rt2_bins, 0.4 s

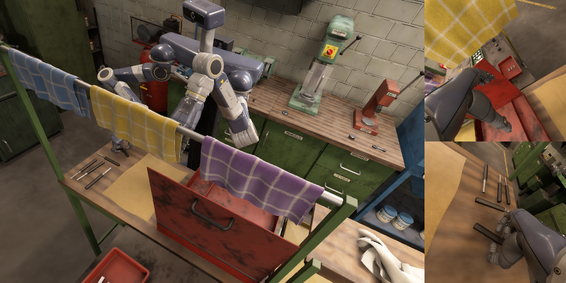R 413 -215 -1, 0 0 -100, 93 -38 0, 14, tips 17 27 107, 18 67 108, 6 44 75, -10 40 66, -21 39 60. L 562 189 400, 0 0 -100, -100 0 0, 96, tips 15 12 123, 21 -106 124, 4 -106 125, -13 -107 122, -28 -104 102. Base. Camera 1013 450 873, -71 -24 -66, -44 89 15

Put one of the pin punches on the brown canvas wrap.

0 128 128 126 128 128 128 231 128 132 127 128 125 128 128 128 128 128 128 128 128 128 128 128 128 128 128 128 128 0 128 128 128 128 128 128 128 128 128 128 128 128 128 128 128 128 128 128
